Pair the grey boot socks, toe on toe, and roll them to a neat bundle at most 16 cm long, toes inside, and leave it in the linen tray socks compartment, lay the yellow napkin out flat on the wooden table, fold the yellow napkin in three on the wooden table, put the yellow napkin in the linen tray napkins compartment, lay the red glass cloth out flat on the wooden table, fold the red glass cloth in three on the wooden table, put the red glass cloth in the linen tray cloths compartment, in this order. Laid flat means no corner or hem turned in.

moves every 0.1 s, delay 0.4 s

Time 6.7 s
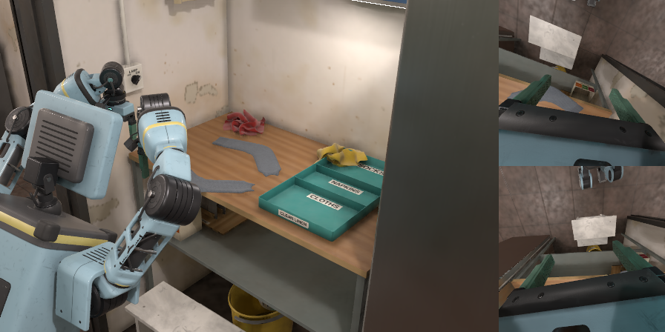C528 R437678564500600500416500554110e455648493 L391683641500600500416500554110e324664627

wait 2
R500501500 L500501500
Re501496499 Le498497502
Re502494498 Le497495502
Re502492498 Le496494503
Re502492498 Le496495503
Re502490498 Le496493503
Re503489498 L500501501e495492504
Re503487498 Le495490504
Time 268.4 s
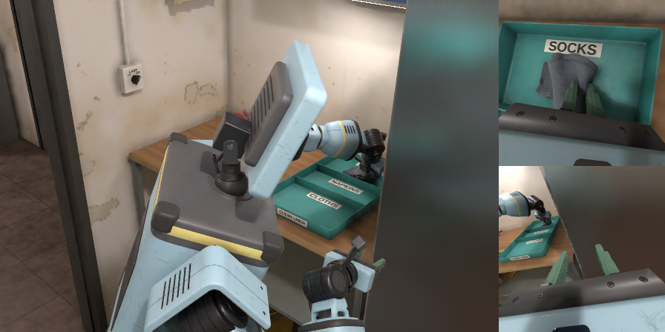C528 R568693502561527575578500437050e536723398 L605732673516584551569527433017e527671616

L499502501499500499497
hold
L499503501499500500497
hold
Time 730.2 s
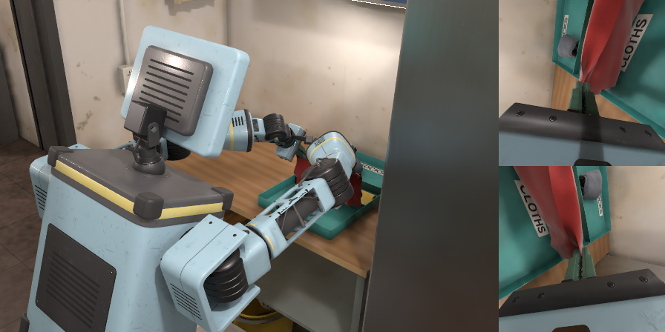C528 R577702622546568557545427551004e541650515 L542702653550568553455573449003e440666605

R488506487 L488504486
R487505486498501500500 L488505486499501501500
R487507486497501501500 L489507486498501502500
R488507487497501501500 L488508487498500502500
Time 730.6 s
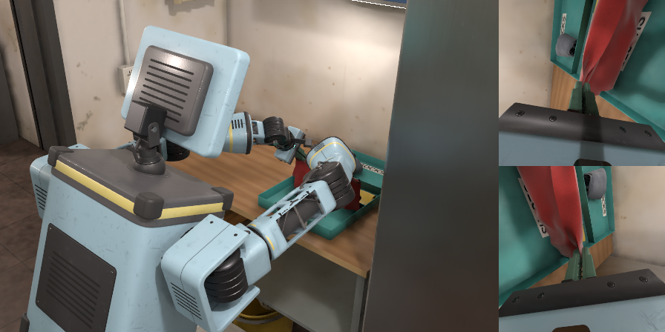C528 R576707621545568558546427551004e542652514 L541705652550568553455573449003e439667606

R488508487497501501500 L488509487498500502500e491498505
R489509487497501501500 L489511487498500502500
R489510488496501502500 L489511488498500503500
R489513488496501503500 L489515488498500504500
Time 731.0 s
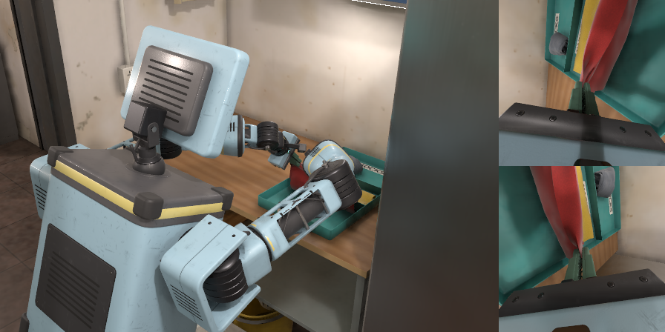C528 R570709615544570556547429552004e545648510 L536707647549570551453571448003e432668611

R490510489496501503500 L490512488498500503500
R491511489496501503500 L490514488498499503500
R491512490496501503500 L491514489498500503500
R491513490496501503500e500500501 L491515489498500504500
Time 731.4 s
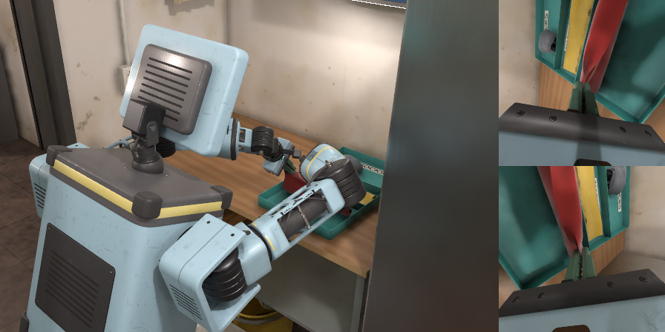C528 R565713609542573553548432555004e546647508 L531712641547574548451568445003e428668613

R491513490495501503500 L491515490498500504500
R491514491495501503500 L491516490497500503500
R492513492496501503500 L492515491498500503500
R492515491495501504500 L493516491498501504500
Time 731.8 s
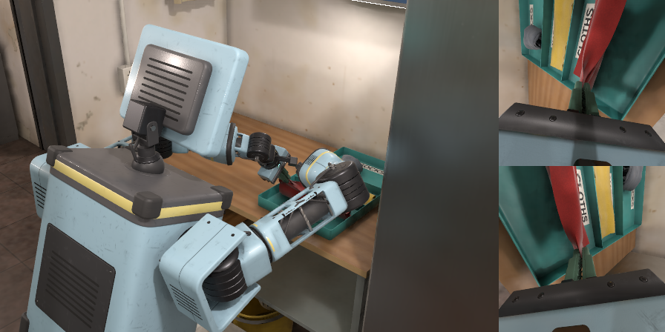C528 R562718605540577551551436558004e548647506 L527717637544577545449563441003e426670614

R493513492495501504500 L494515491498501504500
R495511494496501503500 L494513493498500503500
R496509495497502502500 L495511494499500502500
R497507497497502502500 L496508496500501502500
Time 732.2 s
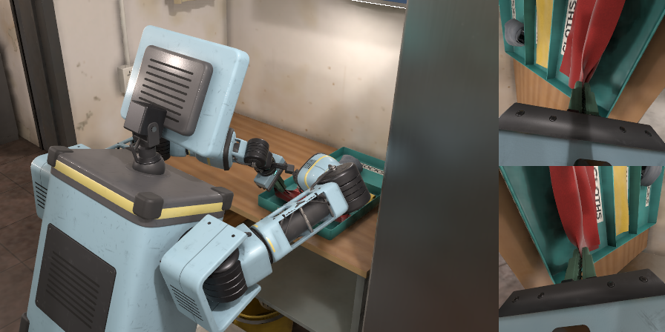C528 R557725600536581546553442561004e549648506 L523724632540582541447557438003e424673615

L498505498500501501500
hold
hold
R500500500
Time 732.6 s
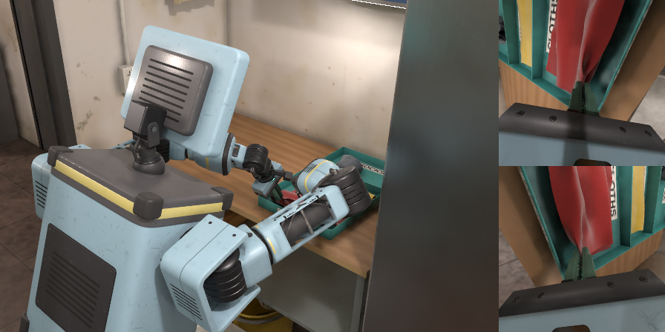C528 R555730597533585542556447564004e549650506 L521730629537585537444552435003e424675615

R500500500499501501514 L500500500501501500514
R501500501499501500504 L501500501501500500505
R503499502499501500509 L503499502501500500506
R502499503 L503498503
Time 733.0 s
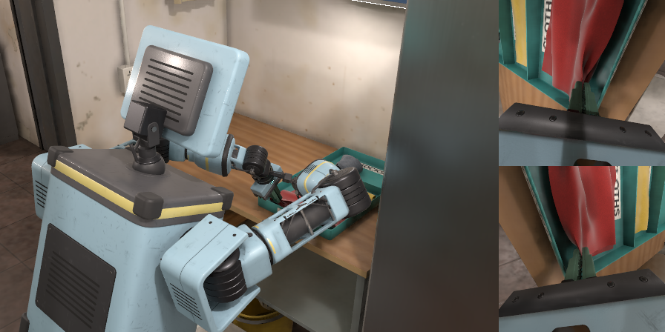C528 R555731597532585541556448564004e549651506 L520731628536586536444551435003e424676615

R502497502499500500513 L503496503501501500513
R500493499 L500492500
R498487496 L497487497501500500500
R495484494500501500500 L495484494
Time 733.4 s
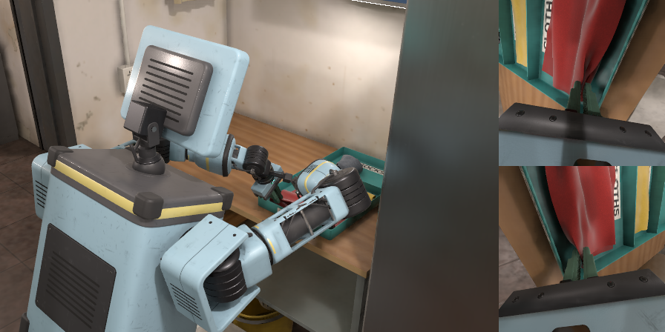C528 R555731598532585541556448564014e549651506 L521731629536586536444551435014e424676615

R494484493e500485494 L493483493
R494484493 L493483493
R495483493499500500505 L494483494501500500506
R495482494 L494482495
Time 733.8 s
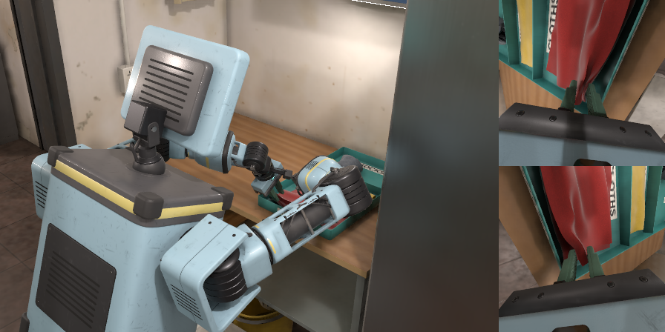C528 R555727597532586541556448565020e549649505 L520727628536586536443551435020e424674615

R496483495500501500508 L495482496500500500507
R497484495 L495483497500500500500
R497487496500500499503 L496485497500500500503e496489501
R498489498 L497488498
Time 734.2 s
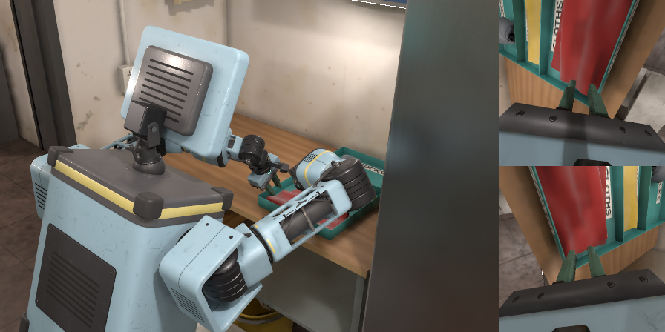C528 R552720594532585541556448564022e550643502 L518721626536586537443552436024e421671616

R499492499 L498492498
R500497499
hold
hold
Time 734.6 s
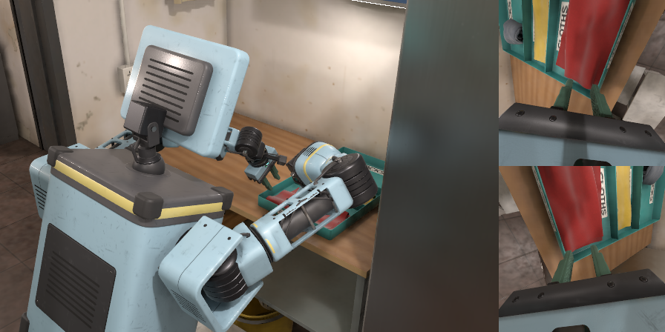C528 R551713592532585542556447564033e550639499 L515712624537585537444552436034e419666617

hold
hold
hold
hold
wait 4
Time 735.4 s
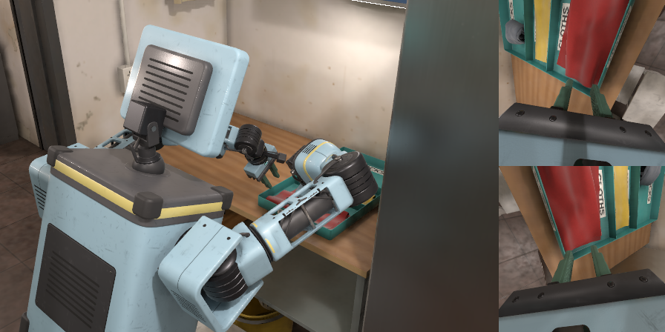C528 R551711592532585541556448564033e550638498 L515711623536586537444552436034e419665617

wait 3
R499499499500500500505 L501501503500500500497
R498497498500500500506 L502503507499501499491
R498494496501500499500 L504506510498502499500
R496492495501500499505 L504509513497501499493
R495491494501500499500 L505511515496502499500
R495490493502500499505 L506512516496502498495
R495489492502500499500 L506512516496502498500
R494489491501500499505 L506514515496502498496
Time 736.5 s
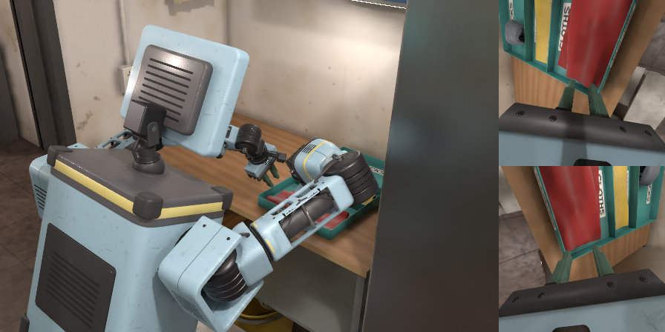C528 R550710591533585542556447564039e550637497 L516712626538586535443551436025e419666617

R493490491501500498500 L507514515497502499500
R493490491502500498504 L507514515497502499500
R493490490503500498500 L508514514497501499500
R493489490503500498506e498489491 L507515513497501500492
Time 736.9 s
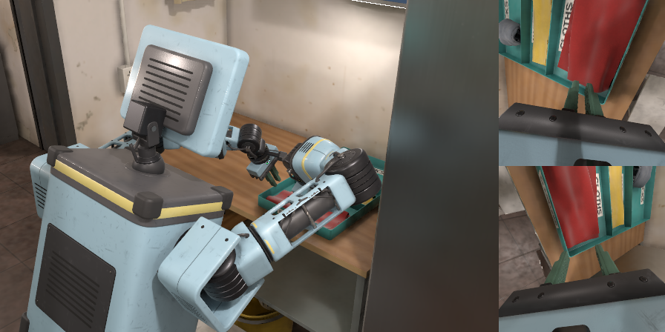C528 R548705588534583544555444562049e550634494 L518718633540587529442549434013e419670617

R492488489502500498500 L506517511497501500500
R491488489502500497507 L504518510497501500500
R491488489503500497500 L504516507
R491490489503500498503 L502516503
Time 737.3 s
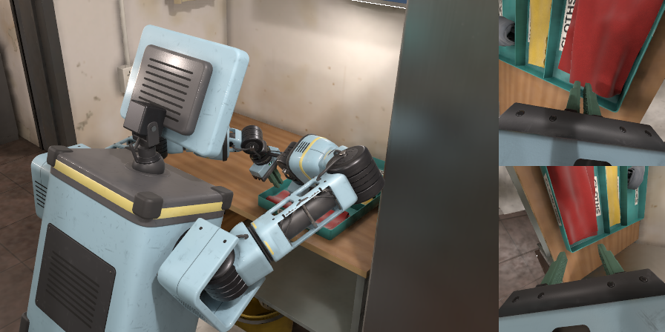C528 R545701583537581547553441560058e551630490 L521724640542588523442546433008e422674616

R494491491502500498500 L501513501
R495494494 L500509500
hold
L500501501
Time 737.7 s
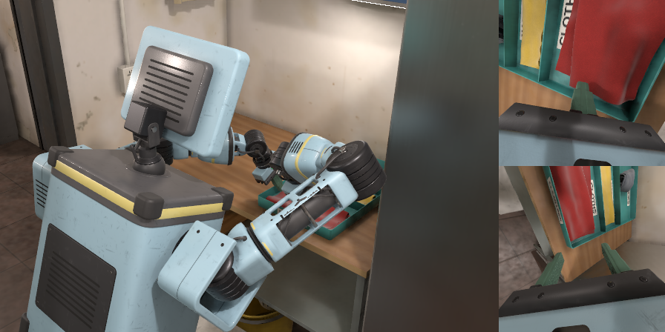C528 R541696579539578549551437558071e550626486 L523730643543588519440543432000e426678614

R500500500
hold
hold
L501501501
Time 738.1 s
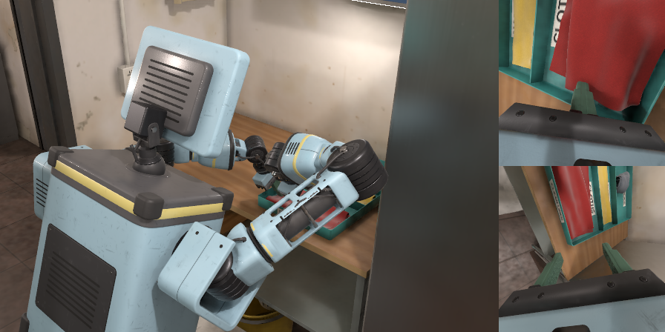C528 R539693576541575551550434557074e550624484 L524735644543588519440543432000e426680613

L502501502
L504501503
L505501504
L505501505
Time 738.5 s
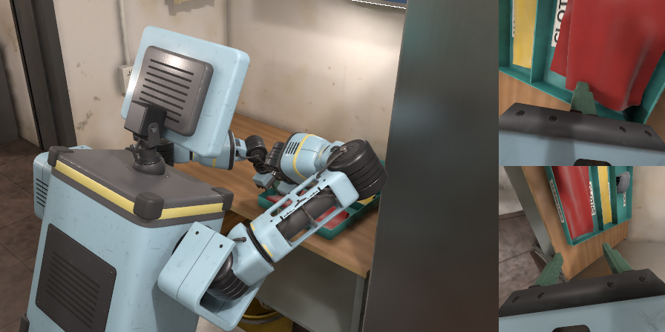C528 R539693576541575551550434557074e550624484 L524735644543588519440543432000e426680613

L506501506
L507501506
L507501506
L506501505
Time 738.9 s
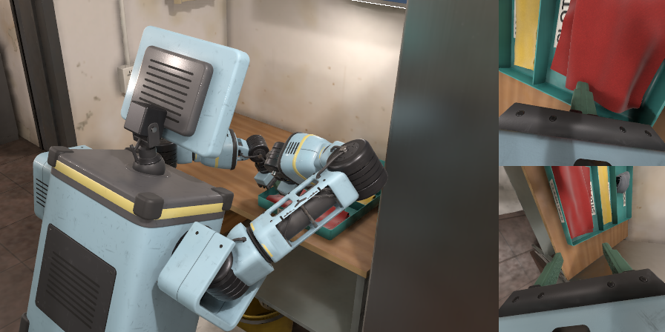C528 R539693576541575551550434557074e550624484 L525735646543588519440543432000e429680612

L505501504
L504501504
L503501503
hold
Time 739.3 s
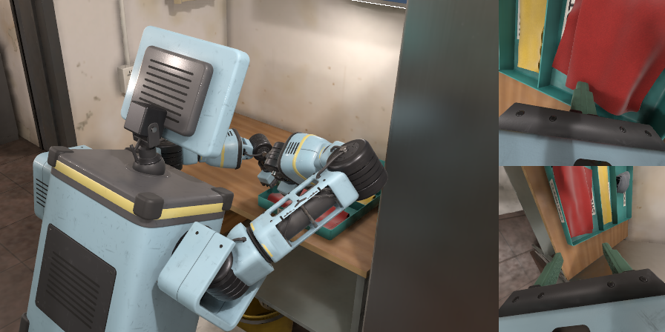C528 R539693576541575551550434557074e550624484 L528735648542589519440543432000e433680609

hold
hold
L498499497
L495496494
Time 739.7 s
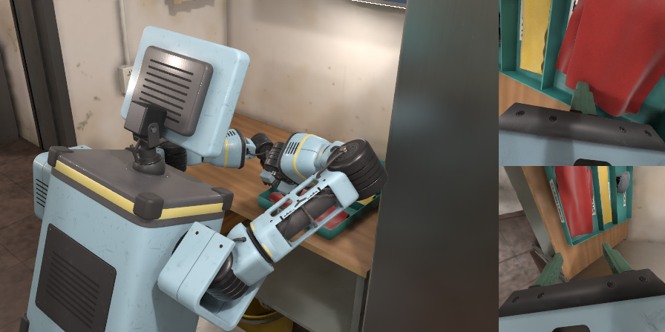C528 R539693576541575551550434557074e550624484 L530735649543588519440543432000e437680607

L494486494
L496477494501500499514
L495472490503499500508
L492472486504498501512
L490473484504499500500
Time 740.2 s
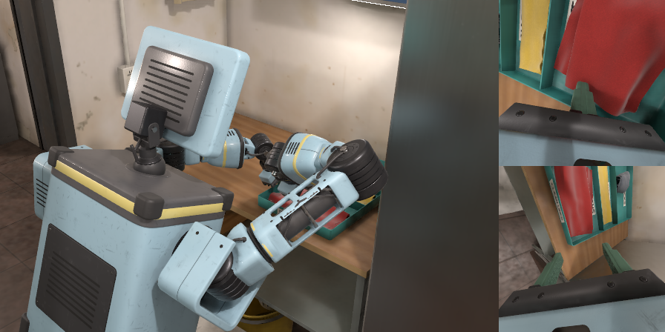C528 R539693576541576551550434557074e550624484 L529735648542589519440543432000e434679608

L489474483504499500513
R500500500 L488475482504498500500
L487476480504498500512
L486478479504499499500
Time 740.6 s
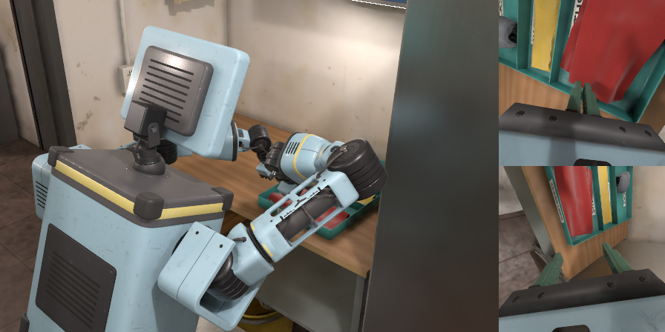C528 R539693576541575551550434557074e550624484 L526724644542588523441546433008e428674613

L486479479505499499511e487485505
L485481478505498499500
L485481477505498499511
L483483478504499500500
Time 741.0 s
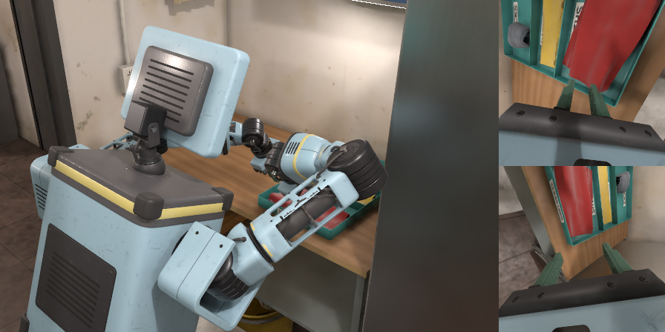C528 R539693576541575551550434557074e550624484 L522714637542586529443550435028e421668617

L482482478504499499509
L481484478504499498500
L482486478504499498507
L482488480504499499500
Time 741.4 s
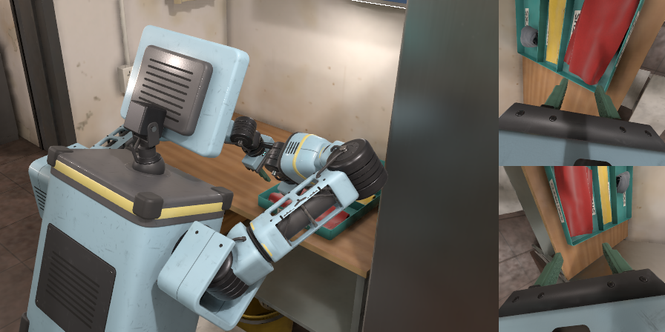C528 R539693576541576551550435557074e550624484 L514704626543582538446557438056e415662619

L484490482504499499503
L487492485
L491495490501500499500
L495498495501500499500
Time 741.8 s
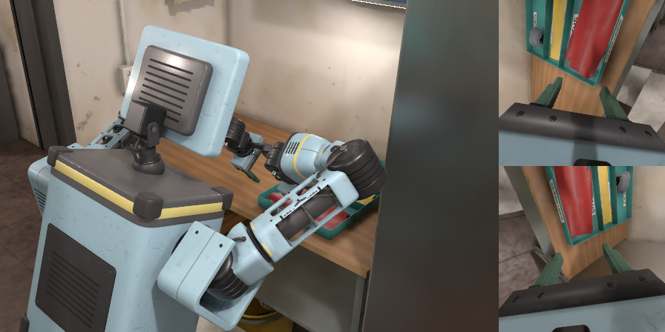C528 R539693576541575551550434557074e550624484 L506697616545578544448562441072e410658620

hold
hold
hold
hold
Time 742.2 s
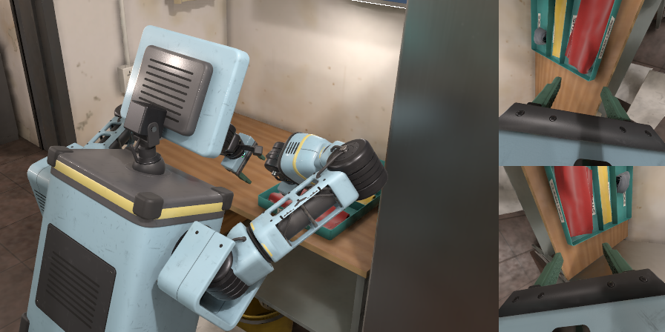C528 R539693576541575551550434557074e550624484 L500693609546575547450566443075e408656621

hold
hold
hold
hold
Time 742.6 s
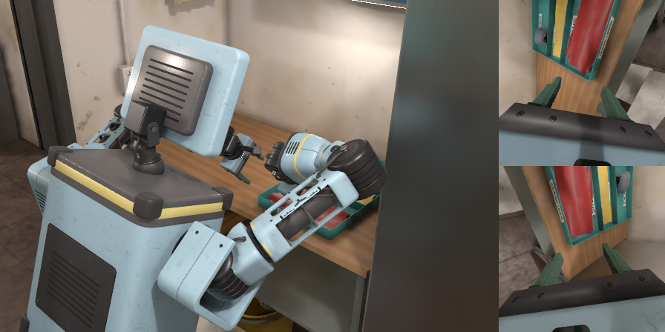C528 R539693576541576551550434557074e550624484 L500693609546575548450566444075e408656621

hold
hold
hold
hold
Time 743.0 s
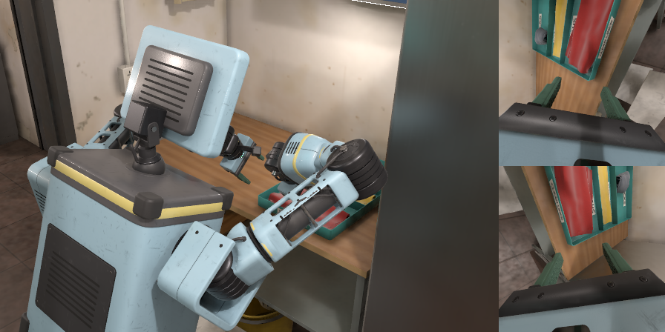C528 R539693576541575551550434557074e550624484 L500693609546575548450566444075e408656621

hold
hold
hold
hold
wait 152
done
